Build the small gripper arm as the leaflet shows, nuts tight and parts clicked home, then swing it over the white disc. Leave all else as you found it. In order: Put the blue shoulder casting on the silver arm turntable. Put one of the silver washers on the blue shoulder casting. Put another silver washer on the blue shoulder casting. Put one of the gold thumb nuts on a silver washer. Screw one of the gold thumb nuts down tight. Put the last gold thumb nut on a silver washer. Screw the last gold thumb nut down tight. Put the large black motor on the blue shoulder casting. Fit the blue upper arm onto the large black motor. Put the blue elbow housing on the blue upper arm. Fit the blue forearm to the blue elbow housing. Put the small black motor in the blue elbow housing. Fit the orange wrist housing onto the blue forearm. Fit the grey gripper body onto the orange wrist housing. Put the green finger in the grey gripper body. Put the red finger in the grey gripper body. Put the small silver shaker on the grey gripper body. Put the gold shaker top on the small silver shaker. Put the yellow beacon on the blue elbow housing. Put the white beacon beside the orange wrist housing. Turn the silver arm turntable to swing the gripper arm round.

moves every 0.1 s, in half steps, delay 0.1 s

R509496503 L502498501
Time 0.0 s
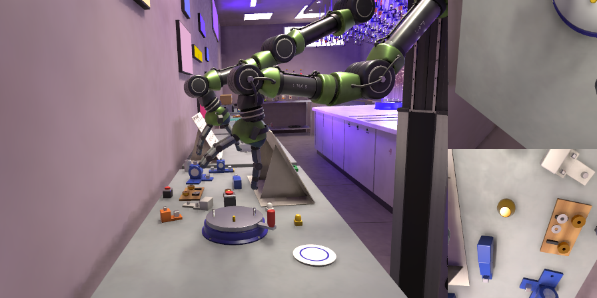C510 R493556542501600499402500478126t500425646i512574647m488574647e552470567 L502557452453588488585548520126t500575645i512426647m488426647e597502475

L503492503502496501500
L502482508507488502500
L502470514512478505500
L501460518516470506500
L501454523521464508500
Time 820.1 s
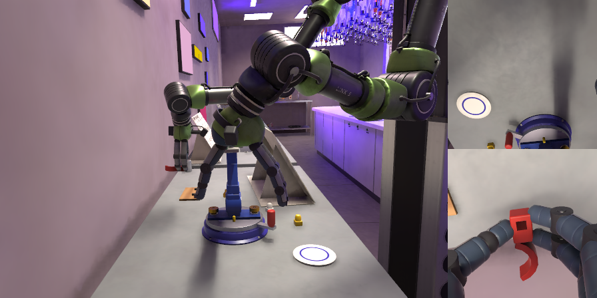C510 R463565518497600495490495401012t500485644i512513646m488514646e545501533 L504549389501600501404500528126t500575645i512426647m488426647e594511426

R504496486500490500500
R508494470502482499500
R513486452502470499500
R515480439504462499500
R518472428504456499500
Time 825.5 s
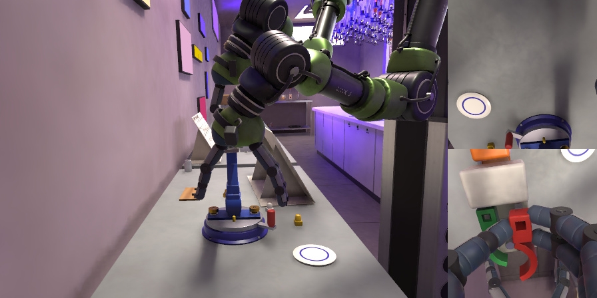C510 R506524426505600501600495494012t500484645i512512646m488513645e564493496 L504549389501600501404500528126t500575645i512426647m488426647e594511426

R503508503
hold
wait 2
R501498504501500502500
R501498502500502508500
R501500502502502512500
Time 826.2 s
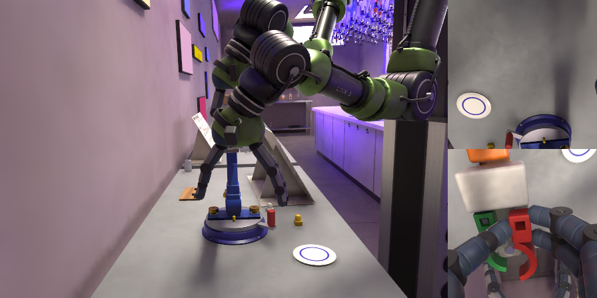C510 R506525426505600501600495494012t500484645i512512646m488513645e564493496 L504549389501600501404500528126t500575645i512426647m488426647e594511426

R502502501501502510500
R502502501
R501504502
R499506504
R499506502
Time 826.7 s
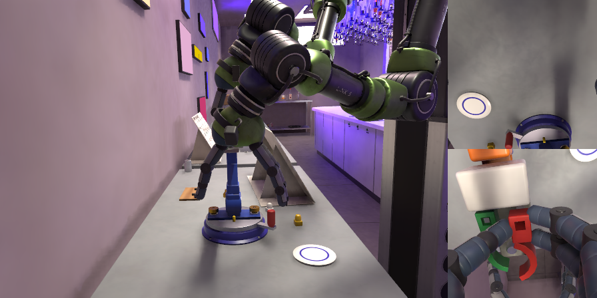C510 R506526425500600501600501493012t500484645i512512645m488513645e565494497 L504549389501600501404500528126t500575645i512426647m488426647e594511426

R499506502t500525488m500479490
R501498502
hold
hold
hold
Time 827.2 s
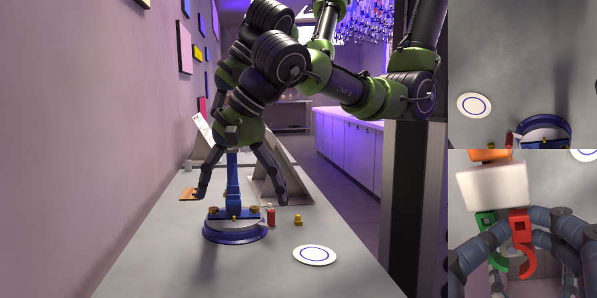C510 R506526425500600502600501493012t500484645i512512645m488513645e565494496 L504549389501600501404500528126t500575645i512426647m488426647e594511426

hold
hold
hold
R503498503497500503500
R505498503495500504500
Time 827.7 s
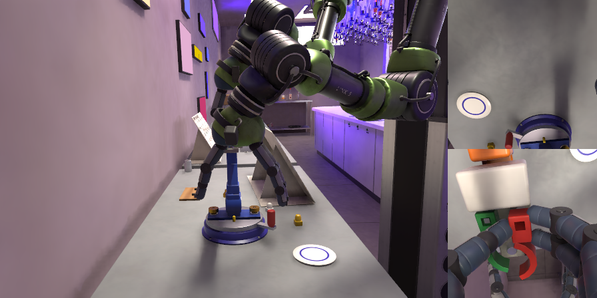C510 R506526425500600502600500493012t500484645i512512645m488513645e565494496 L504549389501600501404500528126t500575645i512426647m488426647e594511426

R505500503i500479490
R503504503
hold
R502506501
R502506501
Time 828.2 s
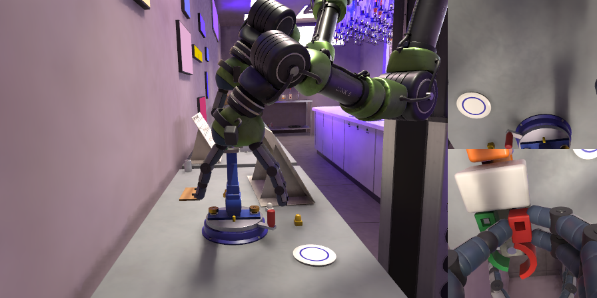C510 R506526425498600499600502493012t500484645i512512645m488513645e566495498 L504549389501600501404500528126t500575645i512426647m488426647e594511426

R502508501
hold
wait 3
R501502502
hold
R501504504
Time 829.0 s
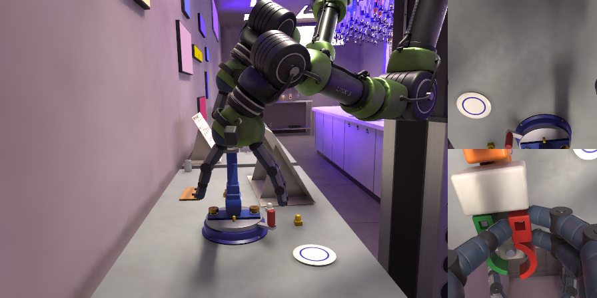C510 R506527425498600500600502493012t500484645i512512645m488513645e566495498 L504549389501600501404500528126t500575645i512426647m488426647e594511426

hold
hold
R501504502
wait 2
Rt500524489i500481491m500481491
R505502503t500512495i500490496m500490496
Rt500499500i500500501m500500501
R505500503t500498500i500501500m500501500
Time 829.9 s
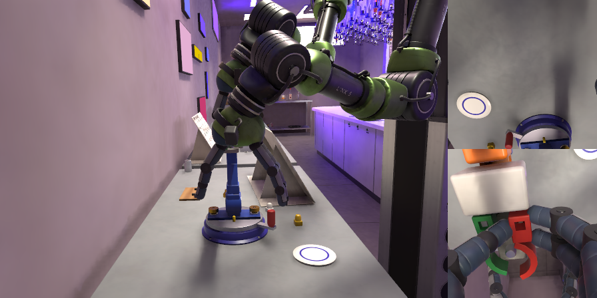C510 R506527425498600499600502493013t500484645i512513646m488514646e566495498 L504549389501600501404500528126t500575645i512426647m488426647e594511426

R505500503
Ri500500499m500500499
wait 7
Rt500499501
hold
hold
hold
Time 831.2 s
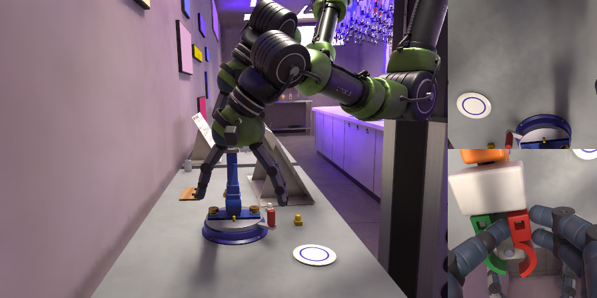C510 R507527425498600499600502493016t500482645i512514646m488515646e567496498 L504549389501600501404500528126t500575645i512426647m488426647e594511426

hold
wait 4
Rt500499500
hold
hold
hold
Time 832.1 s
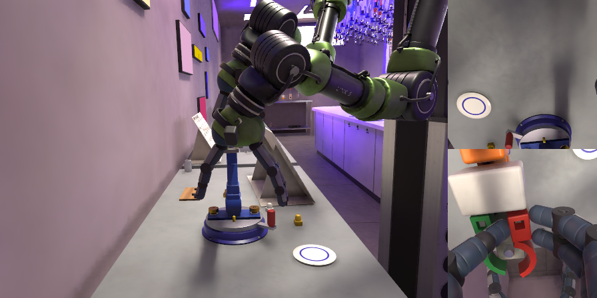C510 R507527425498600499600502493016t500482645i512514646m488515646e567496498 L504549389501600501404500528126t500575645i512426647m488426647e594511426

hold
hold
hold
hold
hold
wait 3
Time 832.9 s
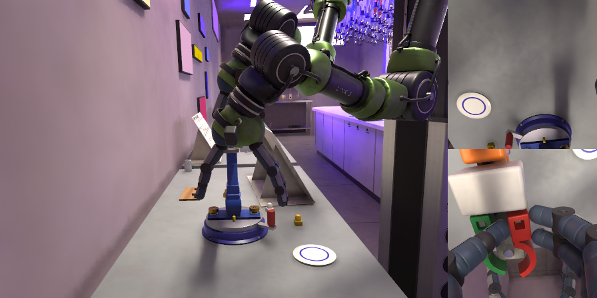C510 R507527425498600499600502493016t500482645i512514646m488515646e567496498 L504549389501600501404500528126t500575645i512426647m488426647e594511426

hold
Rt500500501
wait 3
Rt500500499
hold
hold
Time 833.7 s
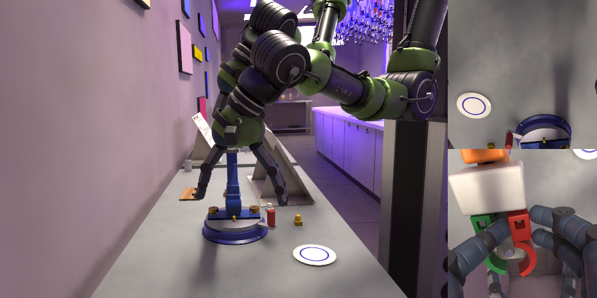C510 R507527425498600499600502493016t500482645i512514646m488515646e567496498 L504549389501600501404500528126t500575645i512426647m488426647e594511426

hold
hold
Rt500500501
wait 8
Rm500499499
hold
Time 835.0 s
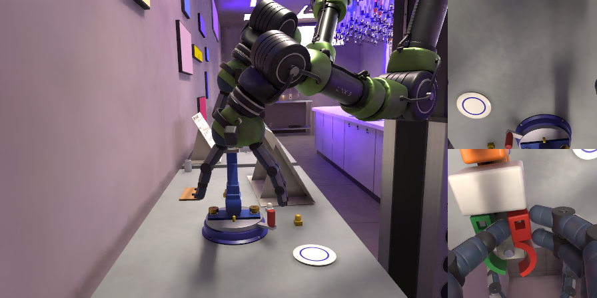C510 R507527425498600499600502493016t500482645i512514646m488515646e567496498 L504549389501600501404500528126t500575645i512426647m488426647e594511426

hold
hold
hold
Rm500499500
hold
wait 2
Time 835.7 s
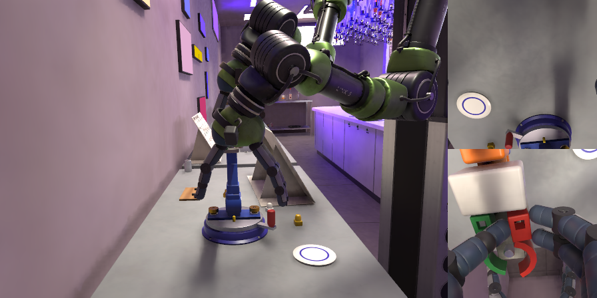C510 R507527425498600499600502493016t500482645i512514646m488515645e567496498 L504549389501600501404500528126t500575645i512426647m488426647e594511426

hold
hold
Rm500498500
hold
hold
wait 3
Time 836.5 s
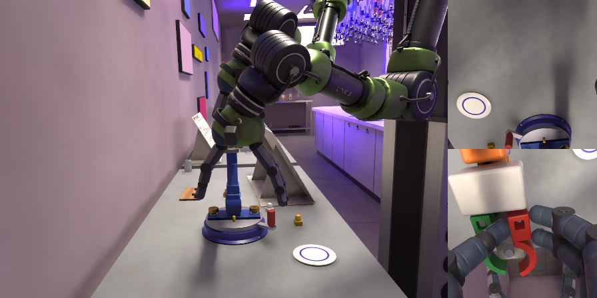C510 R507527425498600499600502493016t500482645i512514646m488515646e567496498 L504549389501600501404500528126t500575645i512426647m488426647e594511426

Rt500500499
hold
hold
Rm500499499
hold
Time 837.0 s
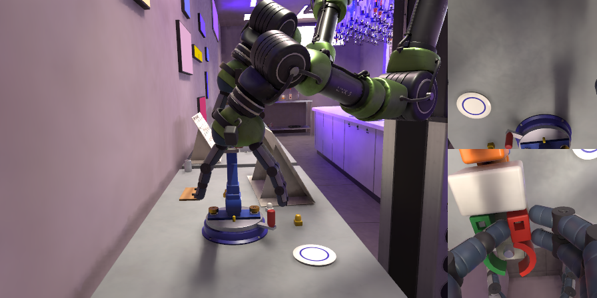C510 R507527425498600499600502493016t500482644i512514646m488514646e567496498 L504549389501600501404500528126t500575645i512426647m488426647e594511426

Rt500501501
hold
Rm500499500
Rm500499500
Rm500499500
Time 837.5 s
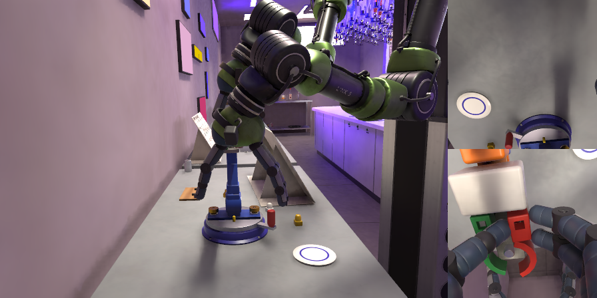C510 R507527425498600499600502493016t500482645i512514646m488515645e567496498 L504549389501600501404500528126t500575645i512426647m488426647e594511426

hold
Rm500499500
hold
hold
hold
Rm500499499
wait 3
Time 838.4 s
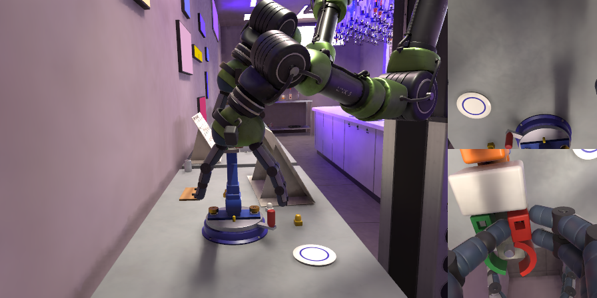C510 R507527425498600499600502493016t500482645i512514646m488515645e567496498 L504549389501600501404500528126t500575645i512426647m488426647e594511426

hold
hold
Rt500499500
hold
Rm500499500
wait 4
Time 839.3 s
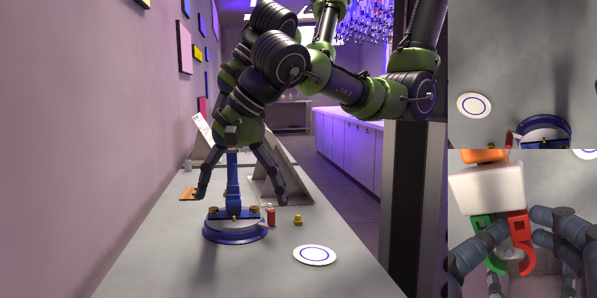C510 R507527425498600499600502493016t500482645i512514646m488515645e567496498 L504549389501600501404500528126t500575645i512426647m488426647e594511426

Rt500500501
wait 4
Rt500500499
hold
R501498504
R499494504
R499490502
R499486502t500500501
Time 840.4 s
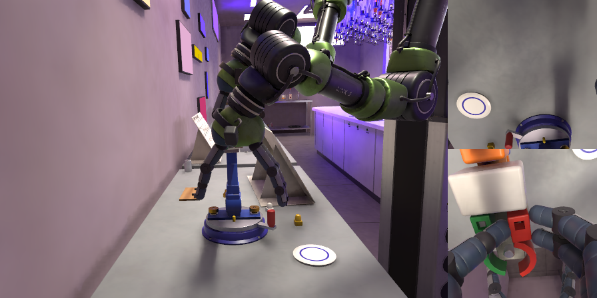C510 R506527426498600500600502493016t500482644i512514646m488515645e567496498 L504549389501600501404500528126t500575645i512426647m488426647e594511426

R501482502
R501482502
R501488504
Rt500502500
R503496503t500502499
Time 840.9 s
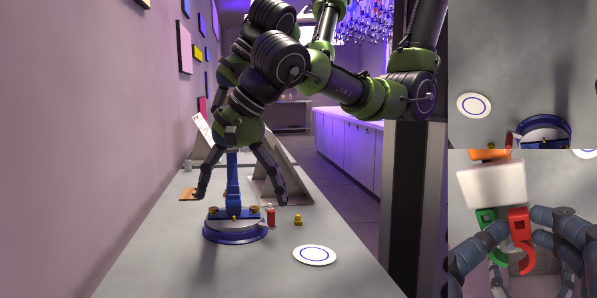C510 R506524425498600499600502493017t500481645i512514646m488515645e566495497 L504549389501600501404500528126t500575645i512426647m488426647e594511426

hold
Rt500502499
hold
Rm500500501
Rt500512496i500492498m500492498
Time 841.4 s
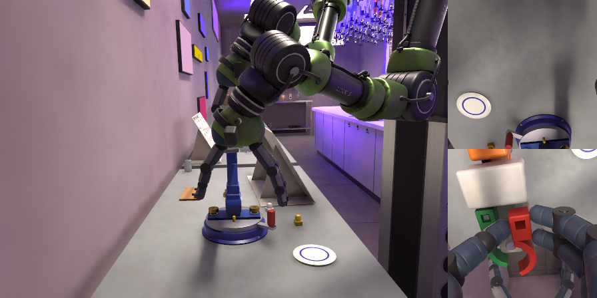C510 R506524425498600499600502493016t500482645i512515646m488515646e566495497 L504549389501600501404500528126t500575645i512426647m488426647e594511426

Rt500522490i500485494m500484494
Rt500526486i500480491m500480490
Rt500524488
Ri500479490m500479490
Rm500479491
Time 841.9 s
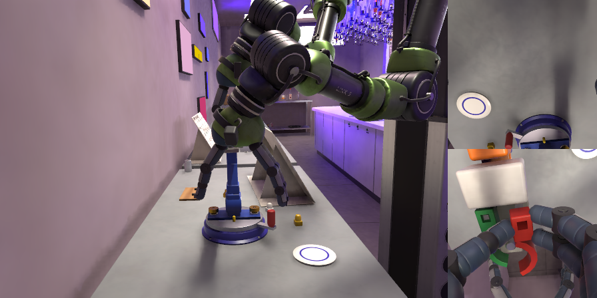C510 R506524425498600499600502493012t500485644i512514646m488514645e566495497 L504549389501600501404500528126t500575645i512426647m488426647e594511426

hold
hold
R501500504498500501500
R499500504494498500500
R498502507491498498500
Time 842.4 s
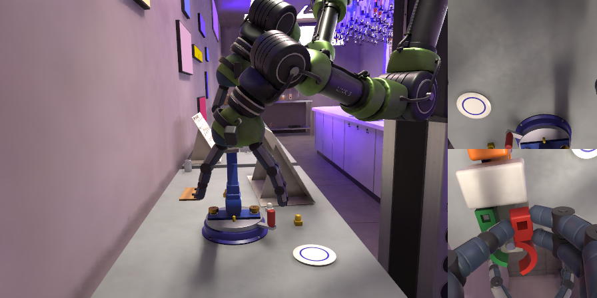C510 R506524425498600498600502493012t500485644i512514646m488514646e566495498 L504549389501600501404500528126t500575645i512426647m488426647e594511426

R498502507489496497500
R498502507489496497500
hold
hold
hold
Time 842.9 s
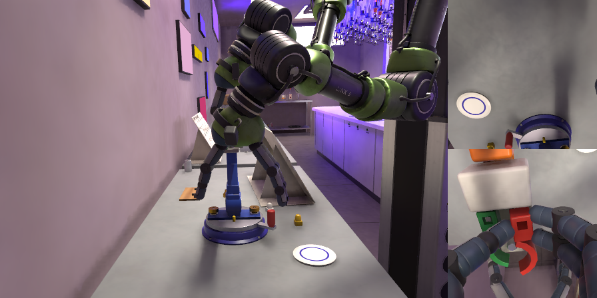C510 R506525426500600492600500495012t500485644i512514646m488514646e566497500 L504549389501600501404500528126t500575645i512426647m488426647e594511426

hold
hold
R504500501
hold
R506500500
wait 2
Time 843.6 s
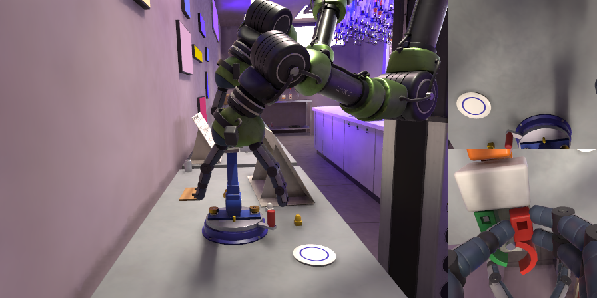C510 R506525425500600492600500495012t500485644i512514646m488514646e566497500 L504549389501600501404500528126t500575645i512426647m488426647e594511426

hold
R501498504
Rt500522489i500478490m500478490
hold
hold
R501498504
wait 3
R501500502
R501502502
R501504504
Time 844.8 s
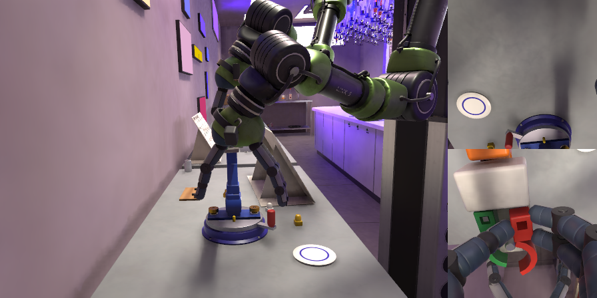C510 R506525426500600492600500495012t500485644i512514646m488514646e566497500 L504549389501600501404500528126t500575645i512426647m488426647e594511426

R501506504
R501506504
R501506504
R501504504
R501504504
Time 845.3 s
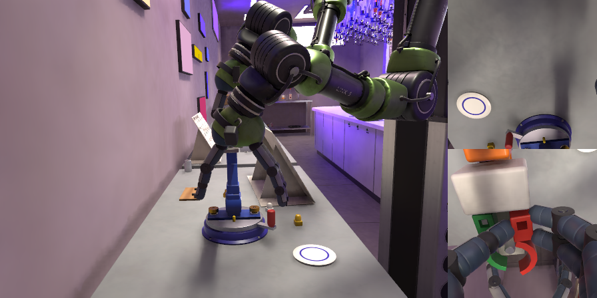C510 R506527426500600492600500495012t500485644i512514646m488514646e566498501 L504549389501600501404500528126t500575645i512426647m488426647e594511426

R501504502
hold
Rt500522490m500478489
hold
hold
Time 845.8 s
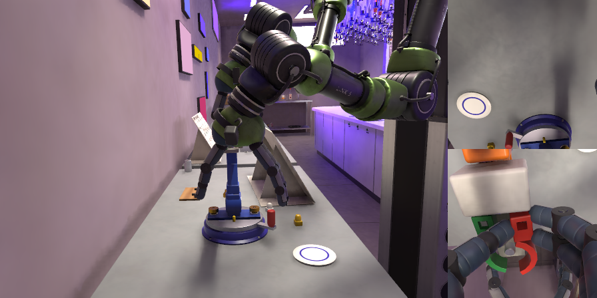C510 R506527426500600492600500495012t500485644i512513645m488514645e566498501 L504549389501600501404500528126t500575645i512426647m488426647e594511426

R501502504
R501504504
R501506504
hold
hold
hold
R501498502500500500500
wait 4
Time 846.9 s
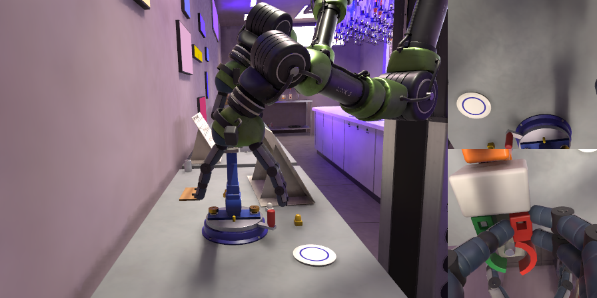C510 R506527426499600492600500495012t500485644i512513645m488514645e567498501 L504549389501600501404500528126t500575645i512426647m488426647e594511426

hold
Rt500521491i500479490m500479490
R503498503t500510496i500490496m500490496
R507496502t500499500i500500501m500500501
Rt500498500i500502500m500502500
Rt500498500i500503500m500503500
Rt500498500
Ri500502500
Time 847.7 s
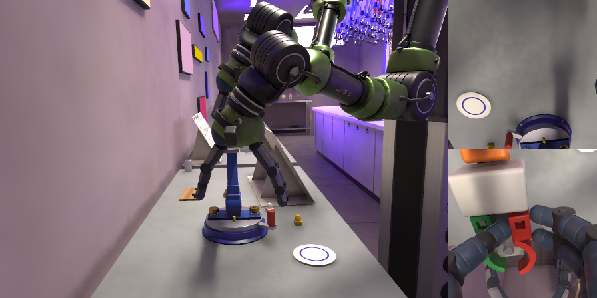C510 R506527426499600492600500495017t500483644i512515646m488516646e567498501 L504549389501600501404500528126t500575645i512426647m488426647e594511426

hold
hold
Rt500499500
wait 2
Rt500498500
hold
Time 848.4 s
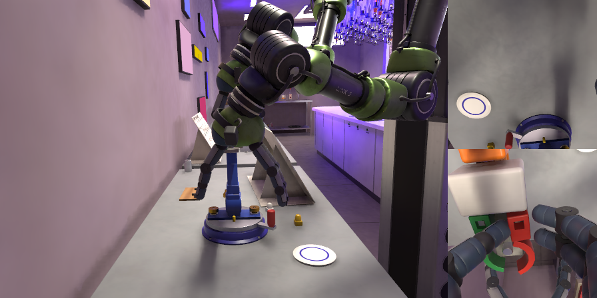C510 R507527426500600492600500495019t500481644i512517646m488517646e567498501 L504549389501600501404500528126t500575645i512426647m488426647e594511426

hold
hold
hold
hold
hold
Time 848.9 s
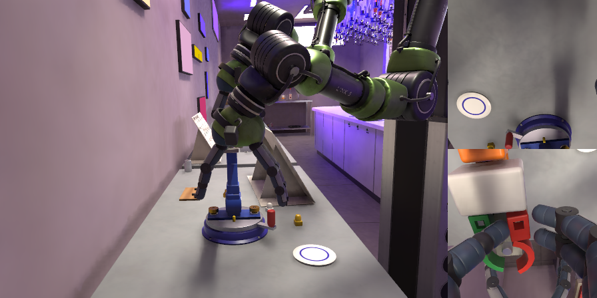C510 R507527426499600492600500495019t500481644i512517646m488517646e567498501 L504549389501600501404500528126t500575645i512426647m488426647e594511426

hold
Rt500499501
hold
hold
hold
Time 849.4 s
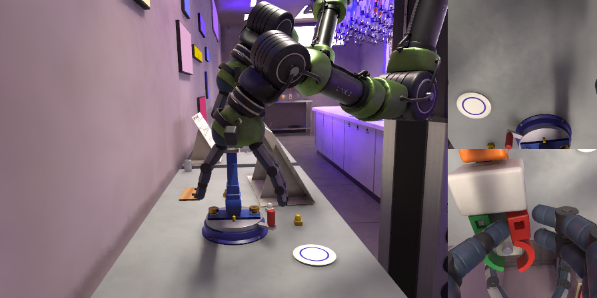C510 R507527426499600492600500495019t500481644i512517646m488517646e567498501 L504549389501600501404500528126t500575645i512426647m488426647e594511426

hold
hold
hold
hold
hold
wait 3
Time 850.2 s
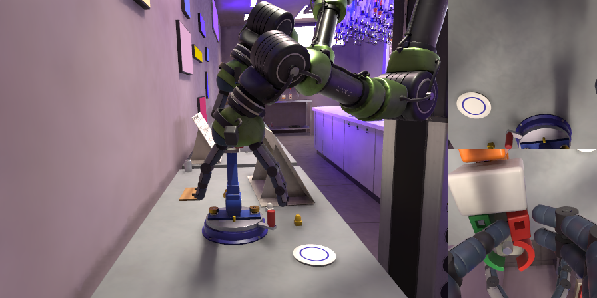C510 R507527426499600492600500495019t500481644i512517646m488517646e567498501 L504549389501600501404500528126t500575645i512426647m488426647e594511426

hold
hold
hold
hold
hold
hold
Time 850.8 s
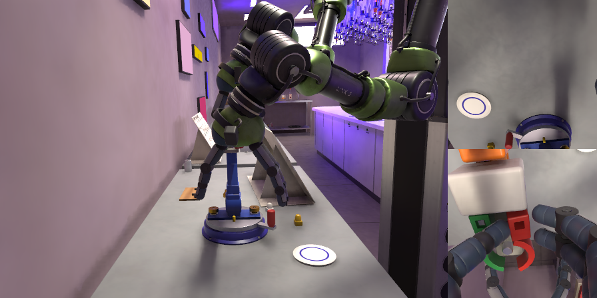C510 R507527426499600492600500495019t500481644i512517646m488517646e567498501 L504549389501600501404500528126t500575645i512426647m488426647e594511426

Rt500498500
hold
hold
hold
hold
hold
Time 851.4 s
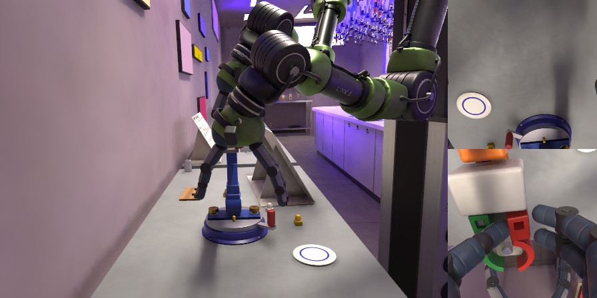C510 R507527426499600492600500495020t500481644i512517646m488517646e567498501 L504549389501600501404500528126t500575645i512426647m488426647e594511426

hold
Rt500499501
hold
hold
hold
